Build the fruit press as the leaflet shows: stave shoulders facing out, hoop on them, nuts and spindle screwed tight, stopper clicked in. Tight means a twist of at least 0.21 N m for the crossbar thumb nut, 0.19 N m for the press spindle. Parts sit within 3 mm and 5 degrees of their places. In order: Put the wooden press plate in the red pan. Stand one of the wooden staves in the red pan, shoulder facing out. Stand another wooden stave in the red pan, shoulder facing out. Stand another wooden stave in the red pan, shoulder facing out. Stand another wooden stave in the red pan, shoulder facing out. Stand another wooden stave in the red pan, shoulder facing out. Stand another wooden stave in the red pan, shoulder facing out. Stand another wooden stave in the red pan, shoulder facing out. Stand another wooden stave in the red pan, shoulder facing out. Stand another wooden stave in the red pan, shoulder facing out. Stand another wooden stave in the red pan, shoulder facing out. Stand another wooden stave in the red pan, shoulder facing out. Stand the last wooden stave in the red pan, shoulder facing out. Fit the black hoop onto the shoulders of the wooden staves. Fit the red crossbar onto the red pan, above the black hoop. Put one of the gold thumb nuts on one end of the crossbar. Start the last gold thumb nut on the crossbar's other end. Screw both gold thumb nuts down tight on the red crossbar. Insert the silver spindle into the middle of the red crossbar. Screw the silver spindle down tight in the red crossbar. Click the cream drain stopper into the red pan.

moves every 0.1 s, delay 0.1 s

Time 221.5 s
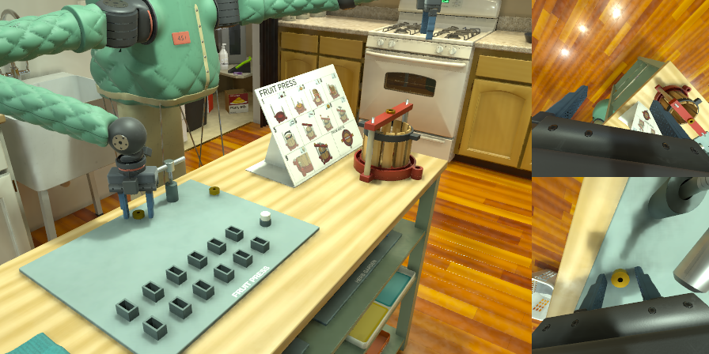C527 R420651494500600501600500507046e302557514 L637567652501600501484501401110e584543762

R499498501500500500465
hold
hold
R500496501
R500485501
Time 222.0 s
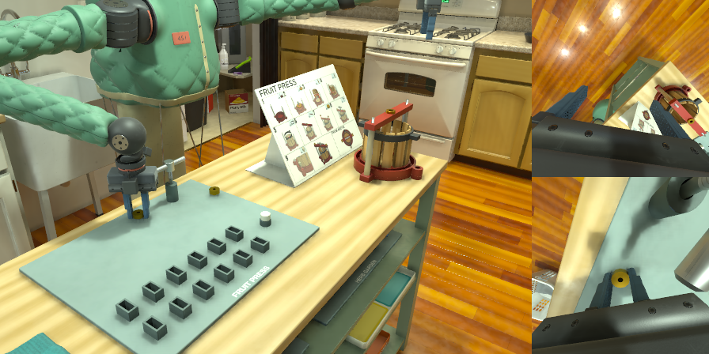C527 R419651494500600501600500507028e302557515 L637567652501600501484501401110e584543762

R500471501
R500454501
R502442502
R511440508
